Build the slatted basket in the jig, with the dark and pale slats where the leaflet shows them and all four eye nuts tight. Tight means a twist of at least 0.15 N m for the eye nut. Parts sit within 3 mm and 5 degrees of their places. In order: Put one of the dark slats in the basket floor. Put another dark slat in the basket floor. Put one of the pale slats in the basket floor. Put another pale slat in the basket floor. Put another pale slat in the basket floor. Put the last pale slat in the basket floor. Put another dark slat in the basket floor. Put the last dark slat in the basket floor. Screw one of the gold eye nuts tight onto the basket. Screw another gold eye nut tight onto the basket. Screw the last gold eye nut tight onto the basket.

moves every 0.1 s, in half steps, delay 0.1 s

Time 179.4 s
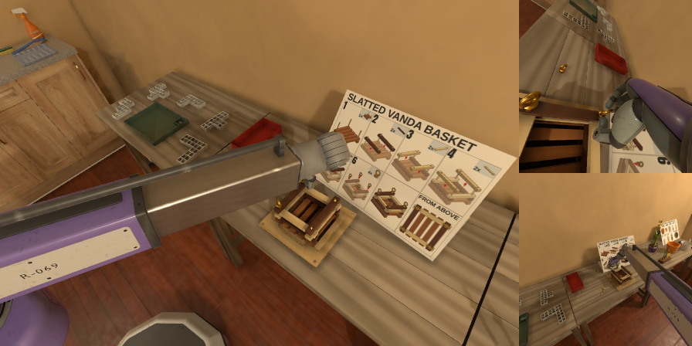C547 R513651380501600500454500589005t517529604i518563605m506536587r492531578l482532571e503596344

R499498502500418503500t500503500i501495499
R500498500500456503500t500503500i500497499
R498498499499486502500t500504500
Rt500504500
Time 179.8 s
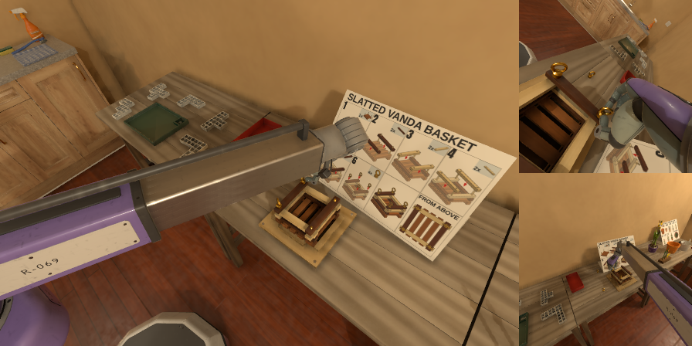C547 R513651380500600501418500558000t517534604i519558604m506536587r492531578l482532571e515597355

Rt500504500
R498498499500514500500t501502498i501497498m500500499r500500499l501500500
R501498498500548500500t501506496i502493496m500498496r500499496l501499497
R500498497500582500500t501508494i502490494m500498496l502499496
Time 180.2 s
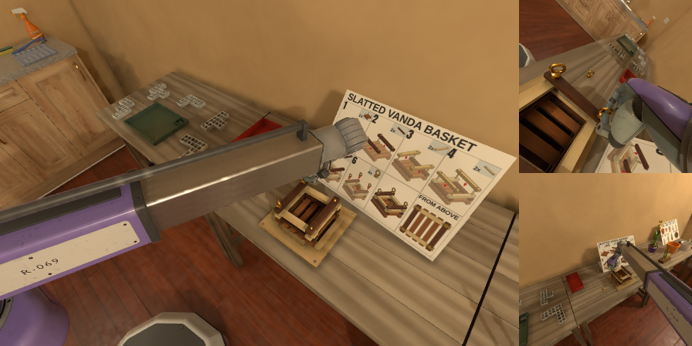C547 R513651380500600500428500570000t518539603i520555602m506536586r492531577l482532570e513597352

R500496497500604500500t499500502i499503502m500500501r500500501l500501501
R499496494501616498500l500501502
R500498493501620498500t500498502
R499500494501620498500t501498501i499504502m500501501l500500502
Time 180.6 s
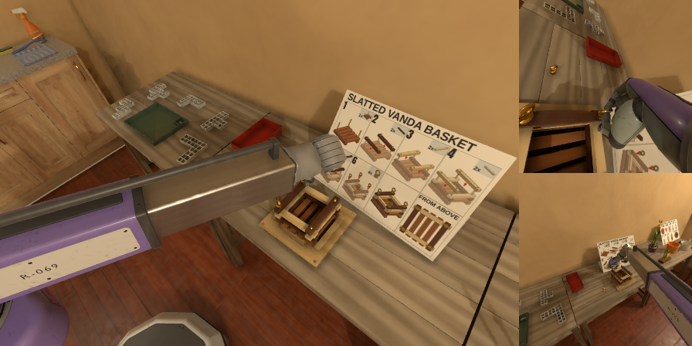C547 R513651379500600499490501599000t517540603i520555602m506536586r492531578l482532569e500596343

R499500494501622498500t501497501i499504502
R498500496500616497500t501497502
R497500498500610497500i498504503r500500499
R498500499500604497500i499504503
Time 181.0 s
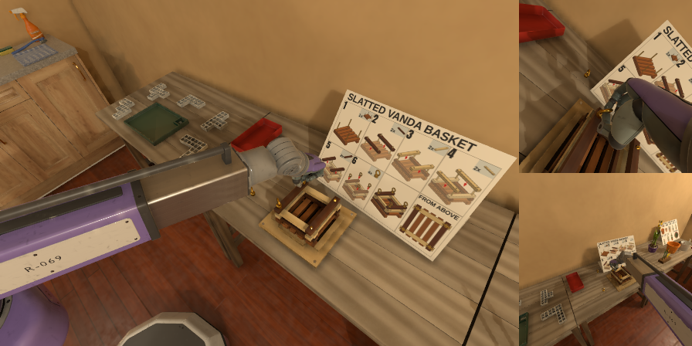C547 R512651378499600500569501573000t517539603i519556602m506536587r492531579l482532571e478596343

R497502500500602497500t502498502i499504503
R496500499500604497500
R494502501498610499500
R498502503497616498500i500499500
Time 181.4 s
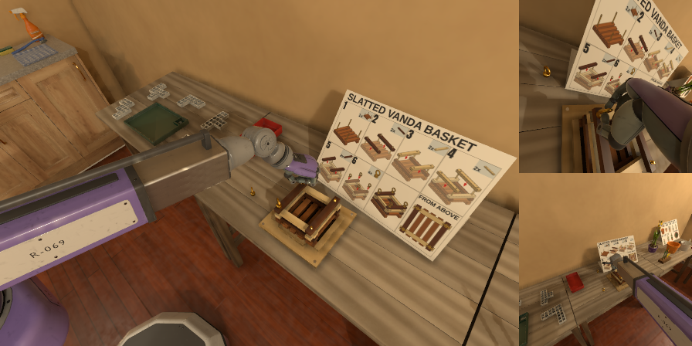C547 R512651378499600501600501505000t518537605i518560605m506536587r492531578l482532571e466596355

R499500502496618499500t500501499i500498498
R499498502497618500500t500505497i501496497m500499498r500500498l501500499
R499496502497614500500t501508496i502494496m500498496r500499496l501499497
R497496500496602499500t501510495i501493496r500499497l502500497
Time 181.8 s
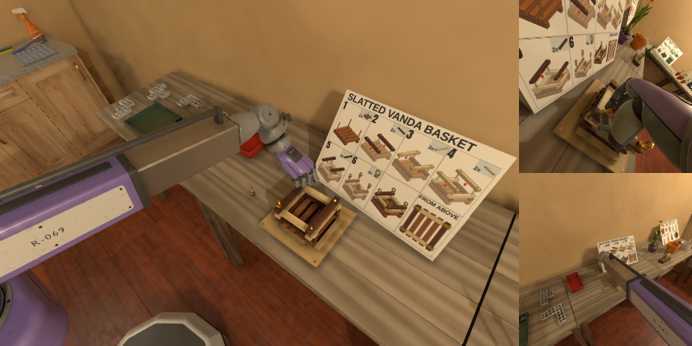C547 R511651379500600502562501422000t517537604i519557603m507535585r492531577l482532569e473596380

R498496499497548500500t501504498i500498499m500500499r500499499l501500500
R500496497497472500500t500498501i499503502m500501503r500501502l499501502
R500498493499418502500t500496501i499506503m500501503l499501502
R502498494499392502500t500496500l500500502
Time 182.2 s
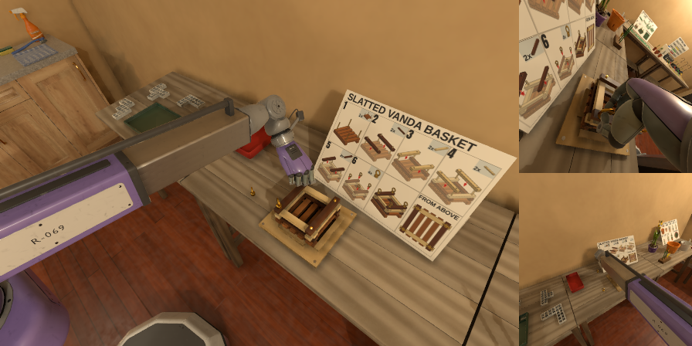C547 R511651379499600500567501425000t517538605i519558604m507536586r492531578l482532570e472596380

R502498497500384500500t500494500i499506501m500501501l500500501
R501498498501380498500t500492499i499508501
R501498498503382500500t500491500i499510501
R501498498504388498500t500491501i499509500
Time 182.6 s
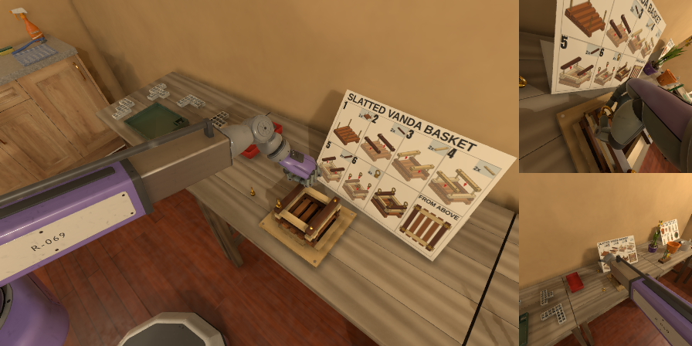C547 R512651379498600499600502501008t517529604i518567605m507536586r492532578l481532570e466596360

R504498498504394498500i499506500
R504498498502398497500t499497500
R503498500503398500500t500503499i500499500l501501500
R502498501502392501500t500506499i500495500
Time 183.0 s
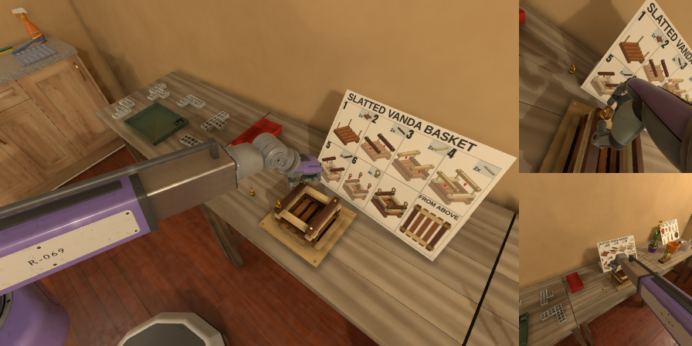C547 R512651379500600499578501562016t517523605i517572605m507537587r492532578l481532570e471596347

R503498502502384501500
R502498504504380501500i500496500
R500496503503380502500t500497500i501495500
R500496503503378502500
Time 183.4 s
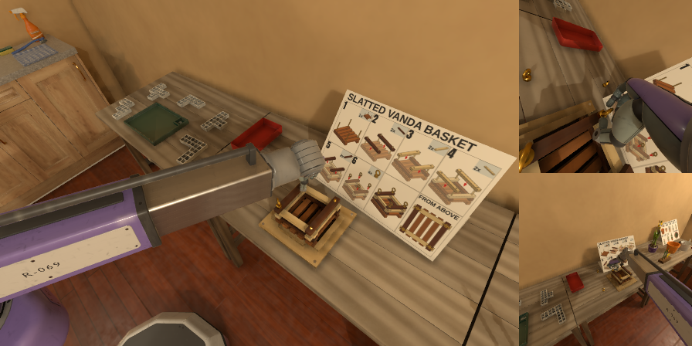C547 R513651379501600499506501600008t517529604i518567605m507537587r492532578l482532570e489597341

R499496502502380504500i501495500
R497498500500388503500i501495499
R497498500500404503500i501495499
R499496502500440503500t500503499i500498499
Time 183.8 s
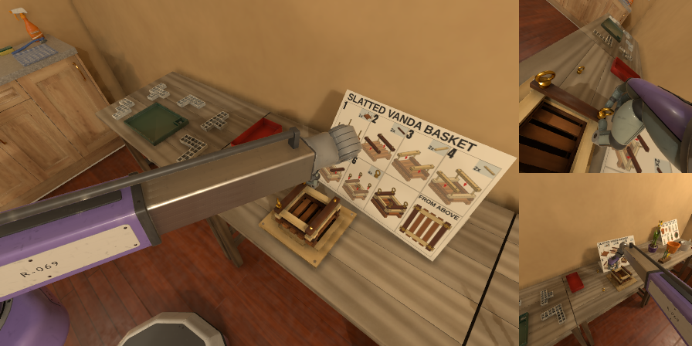C547 R513651380501600501425500566008t517525604i519560604m507537586r492532578l482532570e513597353

R500496500500476503500t501509497i501494496m500499497r500499497l501499498
Rt500502500i500498500m499500500r499500500l500500501
R498498499t500503501m500500501
Rt500503501
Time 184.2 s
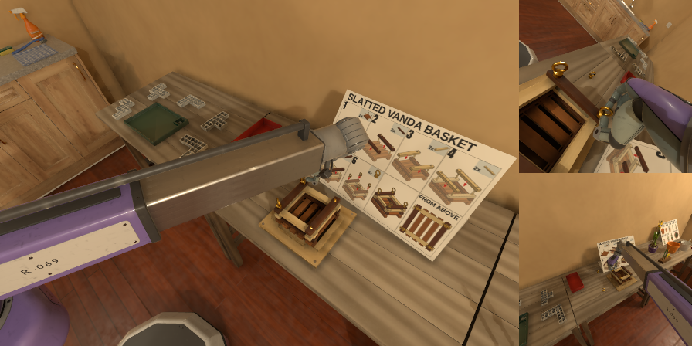C547 R513651380500600501418499558001t518530603i519557603m506536585r491531577l482532570e515597355

Rm500500501
Rt500505500
R500498497498516499500t500505500
R500498497498552499500t501505498i501496497m500500499r500499498l501500499
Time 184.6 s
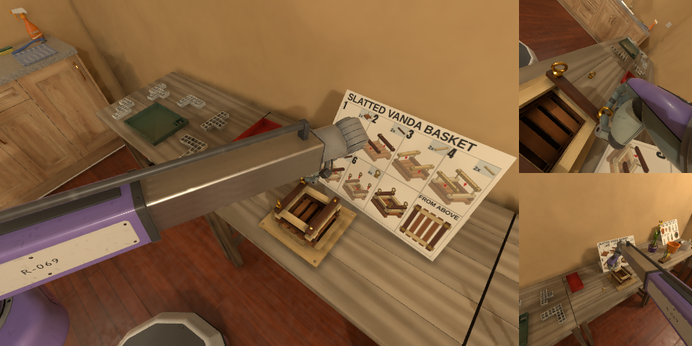C547 R513651380500600500421500561000t518536604i519557604m506536587r491532578l481532571e515597355

R500498497500584500500t500500499i500500499m500501500r500500499l501500500
R500496497500606500500t499500500m500501500
R498496496501618498500t499500501i499502501m500500501
R497498493501620498500
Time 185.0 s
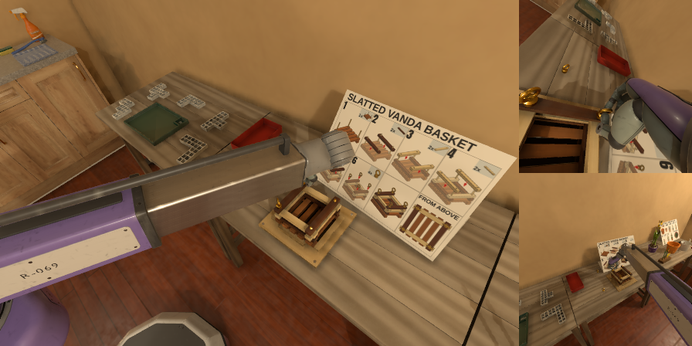C547 R513651380499600499481501598000t516537603i519557603m506537587r491532578l482532570e500596343

R497498493501620498500i500501501
R496500495501620498500t502500501
R496498495500616497500
R495498496500608497500t502500502
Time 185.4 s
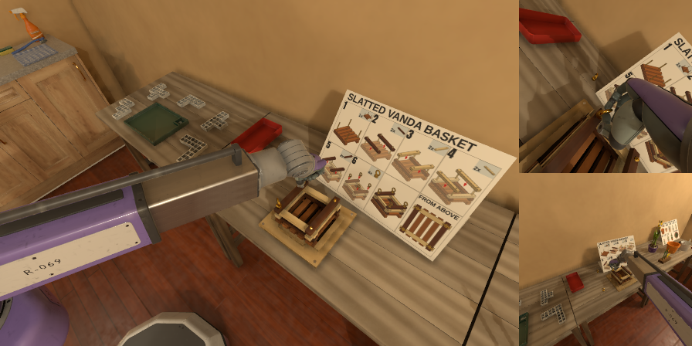C547 R513651379498600500555501584000t516539603i519558604m506536587r491532578l482532570e483596341

R496498499501602496500
R496500499500604497500t502499502
R496500499497604498500i499499500
R496500499497608498500
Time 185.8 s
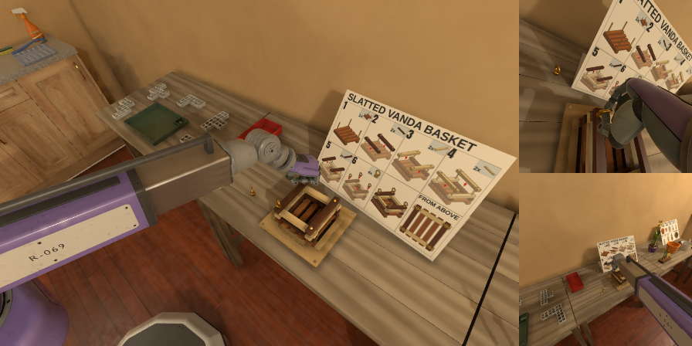C547 R512651378498600501597502523000t517539603i519558604m506536587r491532578l482532570e468596351

R497502500497616498500t502498502i500499499
R499502502497620498500i500499499
R498502503496618499500
R496502505497612500500t502498502
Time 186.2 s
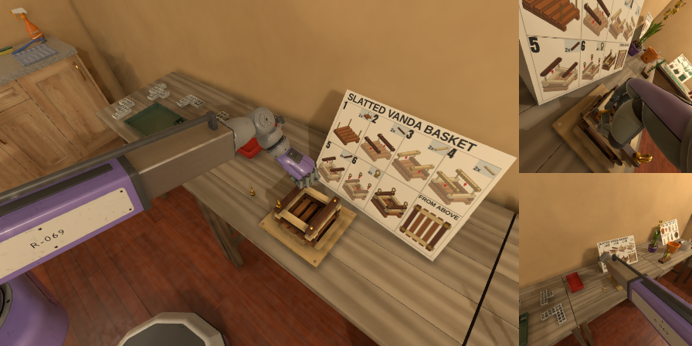C547 R511651378500600501582501442000t517539604i519558604m506536587r491532578l482532570e467596371

R498500503497600500500t502497502i499500500
R499500502497540500500t502493502i499504500
R502500501497466500500t501490501i498509501
R501500498499414502500t501485503i498512501
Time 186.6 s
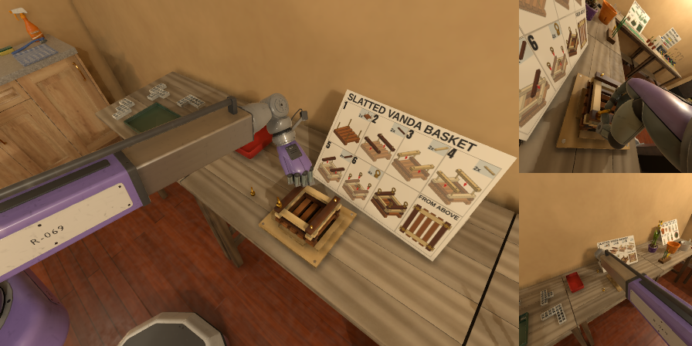C547 R511651379500600501554500416000t518534604i518562604m506536587r491532578l482532570e475596383

R502502497499390502500t500483502i498511501
R502500497500382500500t499492499
R501498498501378498500t499499498
R501498498501384498500
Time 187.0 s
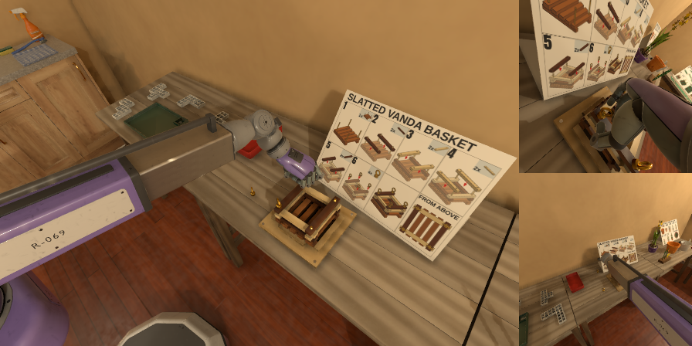C547 R512651379499600499596501472018t518521605i517572605m506536587r491532578l482532570e467596369

R502498497503392500500
R504498498503396500500t499501500
R504498498504398498500
R504498498503398500500t500502500i500498500
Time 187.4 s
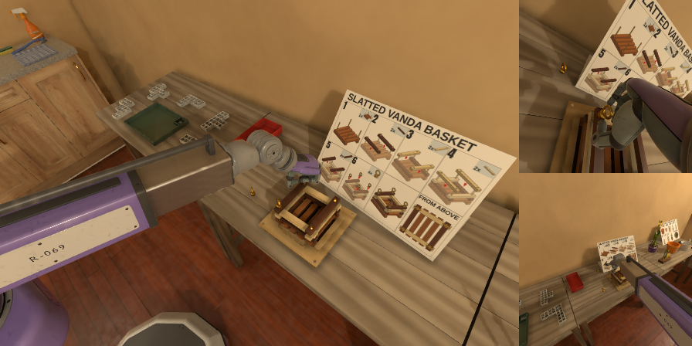C547 R512651379500600499582501557017t517523604i517573605m506536587r491532578l482532570e471596347

R503498500503392500500t501505500i501495500
R500498503503384502500
R500496503503380502500i500495500
R502496504503378502500t500502500i500495500
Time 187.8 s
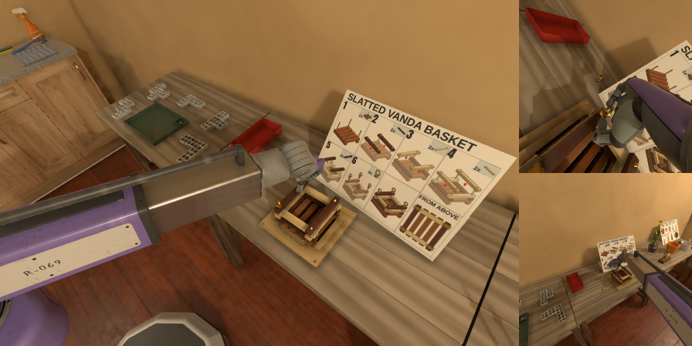C547 R512651379500600498525501597010t518527604i518568605m506536587r491532578l482532570e484596341

R499498504503380502500t500502500i501495500
R499498504502380504500t500502500i501495499
R499498502500392503500t500503500i501495499
R498498499500408503500t500503500i501495499
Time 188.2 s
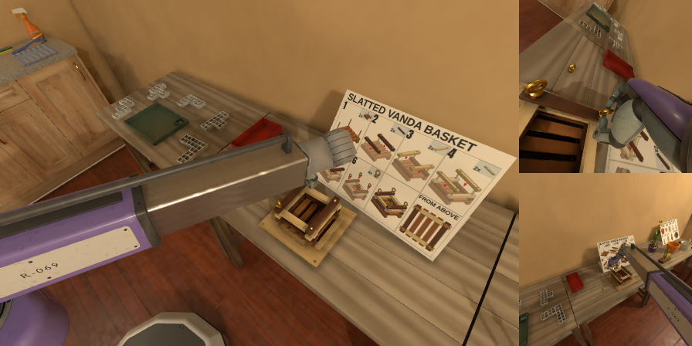C547 R513651380501600500435500576004t518530604i519561605m506536587r491532578l482532570e511597350

R497496498500444503500t500504499i500496499
R498498499499478502500t500504499
R498498499499496502500t500504500
Rt500503500
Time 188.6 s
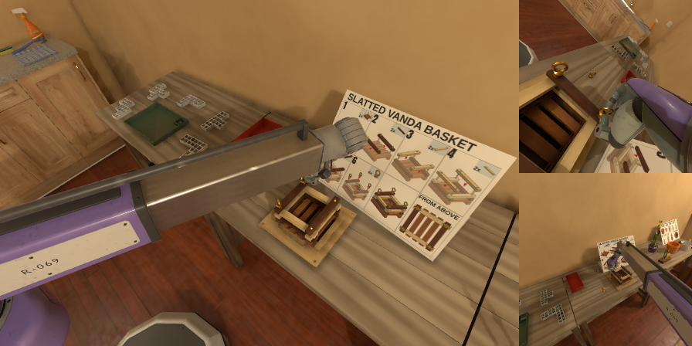C547 R513651380500600500418500558000t518535604i519558604m506536587r491532578l482532570e515597355

R498498499500506500500
R501498498500538500500t500502498i501497498m500500499r500499499l501500499
R501498498500572500500t500505497i501493496m500498496r500499496l501499497
R500498497500600500500t501507496i502492495l502499496
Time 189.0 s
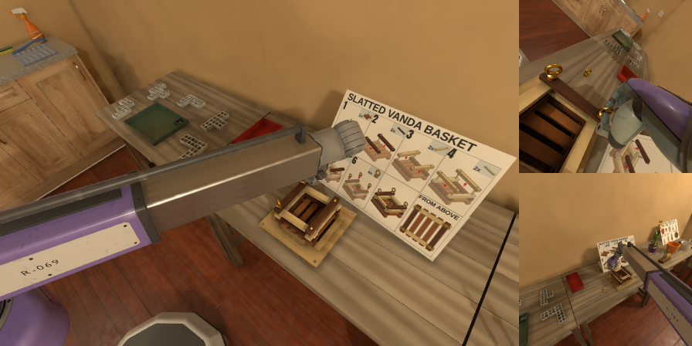C547 R513651380500600500436500577000t517538602i519556603m506536585r491531577l482532569e511597350

R499496494500614500500t500500501i499502501m500501501r500500501l500501502
R500498493501618498500i499504502m500501503l500501502
R497500493501620498500t500497503i498506503m500502503
R497500493501620498500t501497503i499505503l500501502
